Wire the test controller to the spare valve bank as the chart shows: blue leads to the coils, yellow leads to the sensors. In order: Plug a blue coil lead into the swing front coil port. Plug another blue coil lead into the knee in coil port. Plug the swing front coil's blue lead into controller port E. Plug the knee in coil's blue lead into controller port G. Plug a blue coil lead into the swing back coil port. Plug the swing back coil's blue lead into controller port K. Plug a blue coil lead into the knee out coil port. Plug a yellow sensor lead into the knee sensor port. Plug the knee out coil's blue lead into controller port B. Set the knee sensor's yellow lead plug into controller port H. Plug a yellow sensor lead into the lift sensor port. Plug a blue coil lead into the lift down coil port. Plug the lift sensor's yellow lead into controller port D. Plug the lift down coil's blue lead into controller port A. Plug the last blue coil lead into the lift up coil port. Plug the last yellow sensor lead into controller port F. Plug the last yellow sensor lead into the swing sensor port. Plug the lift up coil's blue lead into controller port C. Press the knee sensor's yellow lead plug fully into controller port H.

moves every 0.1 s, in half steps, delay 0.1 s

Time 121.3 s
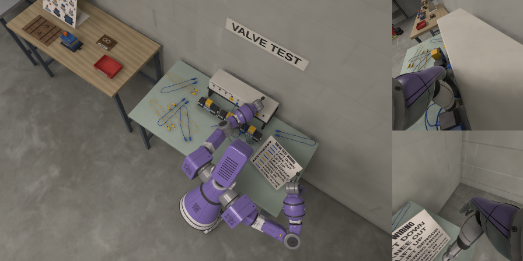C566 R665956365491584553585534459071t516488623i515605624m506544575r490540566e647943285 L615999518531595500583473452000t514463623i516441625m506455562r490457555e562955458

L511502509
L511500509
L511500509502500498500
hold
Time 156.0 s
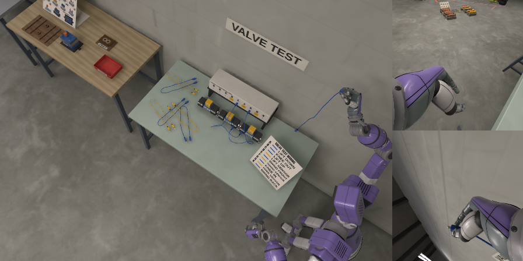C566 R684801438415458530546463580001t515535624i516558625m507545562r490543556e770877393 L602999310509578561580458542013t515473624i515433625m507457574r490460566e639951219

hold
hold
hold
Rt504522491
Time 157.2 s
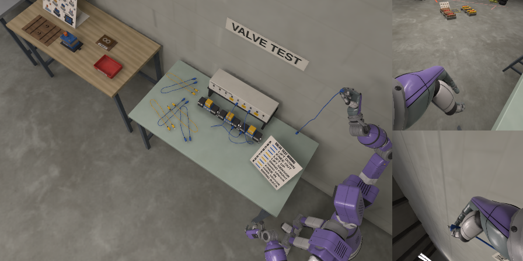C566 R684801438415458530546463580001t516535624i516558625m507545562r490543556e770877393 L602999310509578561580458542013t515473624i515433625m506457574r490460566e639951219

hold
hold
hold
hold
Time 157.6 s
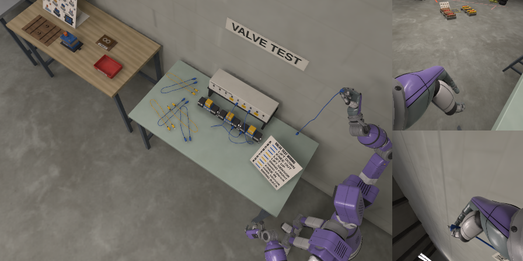C566 R684801438414458530546463580001t516535624i516558625m507545562r490543556e770877393 L602999310509578561580458542013t515473624i515433625m507457574r490460566e639951219

hold
hold
hold
hold
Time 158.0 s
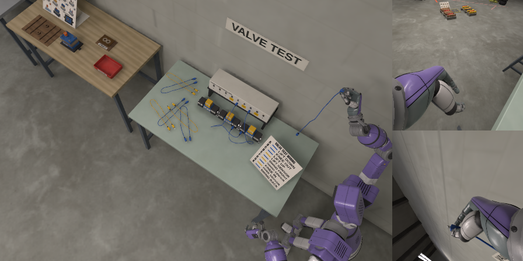C566 R684801438414458530546463580001t516535624i516558625m507545562r490543556e770877393 L602999310509578561580458542013t515473624i515433625m506457574r490460566e639951219

hold
hold
hold
hold
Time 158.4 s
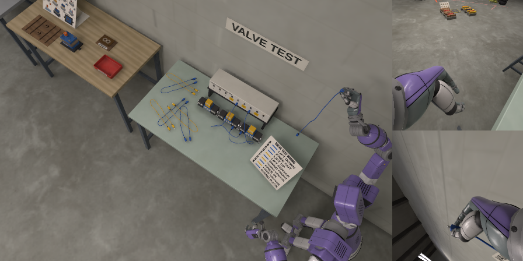C566 R684801438414458530546463580001t516535624i516558625m507545562r490543556e770877393 L602999310509578561580458542013t515473624i515433625m507457574r490460566e639951219

hold
hold
hold
hold
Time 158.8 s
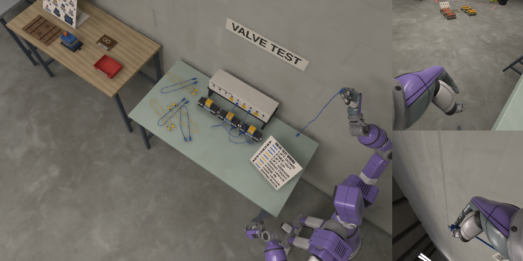C566 R684801438414458530546463580001t516535624i516558625m507545562r490543556e770877393 L602999310509578561580458542013t515473624i515433625m506457574r490460566e639951219

hold
hold
hold
hold
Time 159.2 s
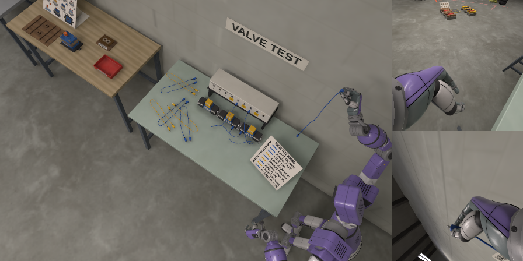C566 R684801438414458530546463580001t516535624i516558625m507545562r490543556e770877393 L602999310509578561580458542013t515473624i515433625m507457574r490460566e639951219

hold
B500503498
B501507495
B501512491
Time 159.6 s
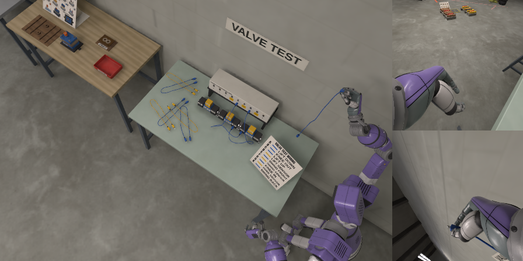C566 R684801438415458530547463580001t516535624i516558625m507545562r490543556e770877393 L602999310509578561580458542013t515473624i515433625m506457574r490460566e639951219

B501516488
B502521485
B502524483
B503527481
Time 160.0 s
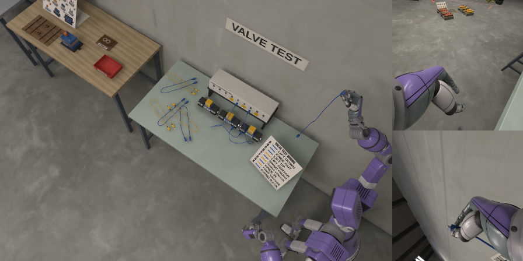C566 R684801434416458533550463579001t516535624i516558625m507545562r490543556e768877387 L597999310512578561582458539013t515473624i515433625m507457574r490460566e631951217

B503530478
B503532476
B503535474
B504537474
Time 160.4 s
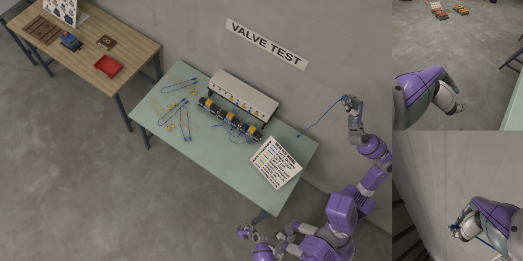C566 R683801427418458539555463575001t516535624i516558625m507545562r490543556e765877376 L589999309516578560584458534013t515473624i515433625m506457574r490460566e618951215

B504539472
B504539472
B504539472
B504539472
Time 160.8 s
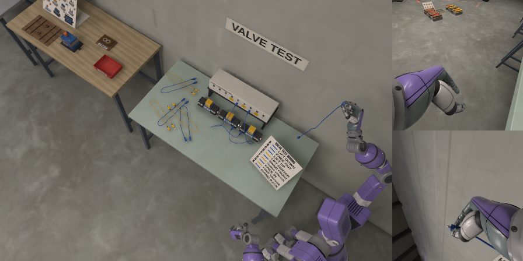C566 R682801419421458545561463570001t516535624i516558625m507545562r490543556e759877361 L578999309521578559587458527013t515473624i515433625m507457574r490460566e600951212

B504538472
B504537472
B503535474
B503533476
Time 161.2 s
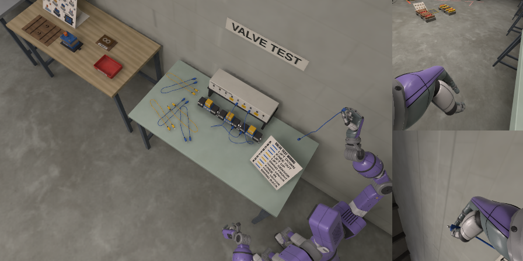C566 R680801411426458552566463565001t516535624i516558625m507545562r490543556e752877347 L568999310525578557588457519013t515473624i515433625m506457574r490460566e581951212

B503530478
B503527480
B502525483
B501521485
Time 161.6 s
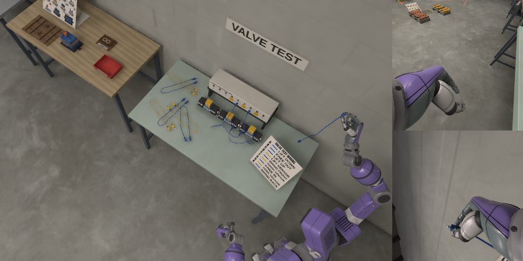C566 R678801405429458556570463561001t516535624i516558625m507545562r490543556e746877336 L560999311529578555589457514013t515473624i515433625m506457574r490460566e566951213

B501517488
B501512491
B501508494
hold
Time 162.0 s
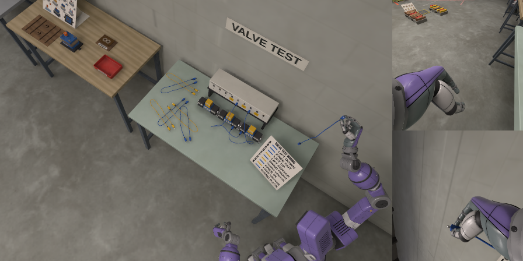C566 R677801401431458559572463558001t516535624i516558625m507545562r490543556e742877330 L555999311531578554590457511013t515473624i515433625m507457574r490460566e558951213

B501501499
B501502499
B502503498
B502505497
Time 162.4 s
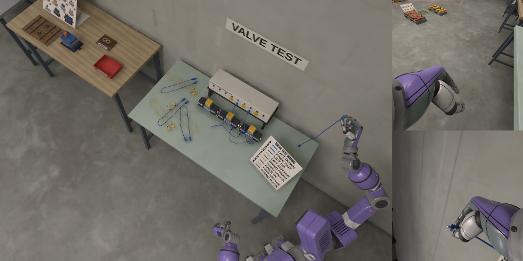C566 R677801402431458559573463558001t516535624i516558625m507545562r490543556e741877329 L555999312531578554590458510013t515473624i515433625m506457574r490460566e556951213

B504506496
B505507494
B505508493
B506510493
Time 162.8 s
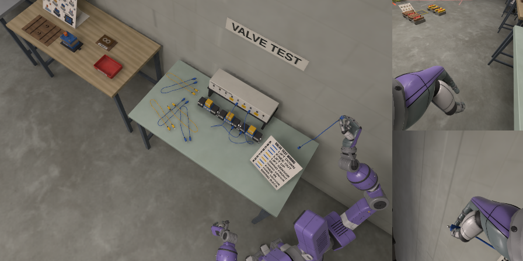C566 R676801401432458560573463557001t516535624i516558625m507545562r490543556e739877328 L553999314532578553590458509013t515473624i515433625m506457574r490460566e553951215

B507512492
B508513491
B509514490
B510515489
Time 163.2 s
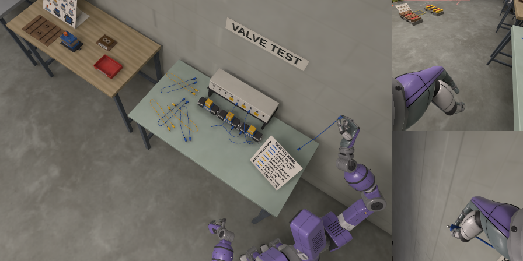C566 R673801401433458561575463555001t516535624i516558625m507545562r490543556e736877327 L548999316533578553590458507013t515473624i515433625m506457574r490460566e546951218

B510516488
B511517487
B512518486
B513520485
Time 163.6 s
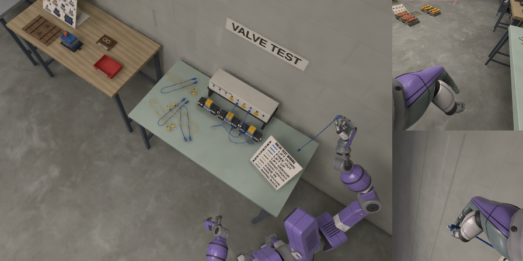C566 R671801401436458564577463553001t516535624i516558625m507545562r490543556e730877325 L542999321535578551591458504013t515473624i515433625m506457574r490460566e537951222

B514521485
B515523484
B515523483
B516524482
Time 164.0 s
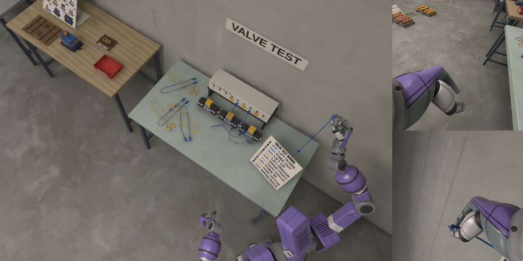C566 R666801402439458567579463549001t516535624i516558625m507545562r490543556e722877322 L534999328537578550591458500013t515473624i515433625m506457574r490460566e525951229

B517525481
B518527480
B518528479
B519529478
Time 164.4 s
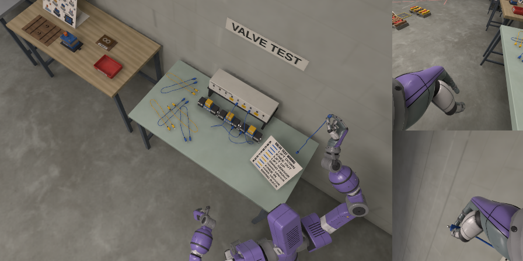C566 R661801403443458570582463545001t516535624i516558625m507545562r490543556e713877320 L525999336540578548590458494013t515473624i515433625m506457574r490460566e511951238

B519529478
B520530478
B521531477
B522533476
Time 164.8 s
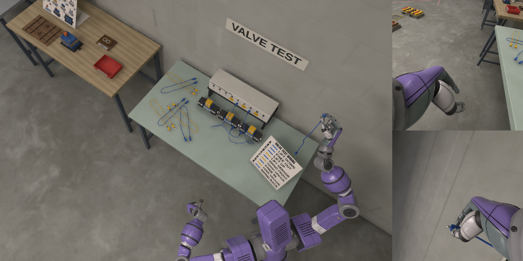C566 R655801404447458574584463539001t516535624i516558625m507545562r490543556e702877318 L515999346543578545590458489013t515473624i515433625m506457574r490460566e495951249

B522534475
B523534475
B523534474
B524535474
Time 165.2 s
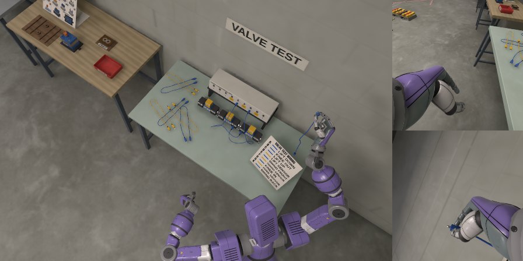C566 R648801405453458577587463533001t516535624i516558625m507545562r490543556e689877317 L505999358546578542589458482013t515473624i515433625m506457574r490460566e477951263

R502500502 B524536473
B525537472
B525537472
B525538472
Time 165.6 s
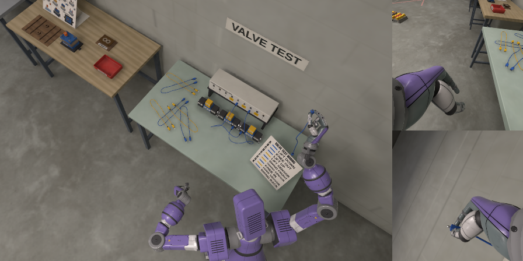C566 R642801408459458581589463526001t516535624i516558625m507545562r490543556e675877316 L495999373549578538587458475013t515473624i515433625m506457574r490460566e460951279

B525538472
B526539471
B527540470
B527541470
